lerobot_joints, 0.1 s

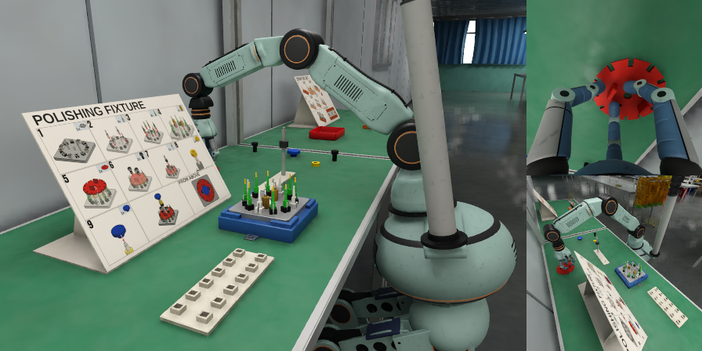R joints 0 34 66 1 71 16, 587 0 26, -6 2 -100, 95 -29 -6, 32, tips 0 -24 146, 21 12 147, -21 12 147. Torso joints 102. Base. Camera -66 1028 347, 38 -88 -29, -92 -40 0
{"j1.pos": 0.5, "j2.pos": 34.2, "j3.pos": 65.8, "j4.pos": 1.1, "j5.pos": 70.7, "j6.pos": 16.2, "grip.pos": 22, "thumb_x.pos": 0.0, "thumb_y.pos": -23.6, "thumb_z.pos": 146.5, "index_x.pos": 20.6, "index_y.pos": 12.0, "index_z.pos": 146.7, "middle_x.pos": -20.8, "middle_y.pos": 12.0, "middle_z.pos": 146.6, "t1.pos": 102.0, "forward.pos": 0.0, "left.pos": 0.0, "turn_left.pos": 0.0}

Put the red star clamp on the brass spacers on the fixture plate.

{"j1.pos": 0.6, "j2.pos": 34.3, "j3.pos": 66.3, "j4.pos": 1.2, "j5.pos": 70.1, "j6.pos": 16.1, "grip.pos": 22, "thumb_x.pos": 0.0, "thumb_y.pos": -22.8, "thumb_z.pos": 146.5, "index_x.pos": 20.6, "index_y.pos": 11.8, "index_z.pos": 146.1, "middle_x.pos": -20.9, "middle_y.pos": 12.1, "middle_z.pos": 146.5, "t1.pos": 102.0, "forward.pos": -0.1, "left.pos": 0.2, "turn_left.pos": 0.0}
